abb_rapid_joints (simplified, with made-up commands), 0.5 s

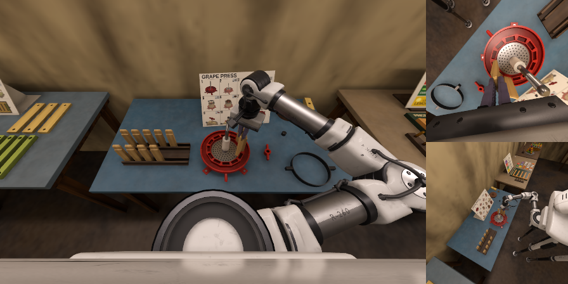R joints 80 91 -82 125 -84 96 -104, 615 -118 994, 0 0 -100, 51 86 0, 7. Torso joints 685. Base. Head 0 54. Camera 242 0 1466, 58 0 -81, 0 -100 0
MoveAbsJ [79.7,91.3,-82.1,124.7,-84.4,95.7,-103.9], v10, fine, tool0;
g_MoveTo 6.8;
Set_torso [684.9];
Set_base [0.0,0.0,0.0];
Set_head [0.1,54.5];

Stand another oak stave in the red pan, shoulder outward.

MoveAbsJ [80.7,91.0,-83.4,122.9,-85.9,95.1,-107.1], v50, fine, tool0;
g_MoveTo 0.0;
Set_torso [683.5];
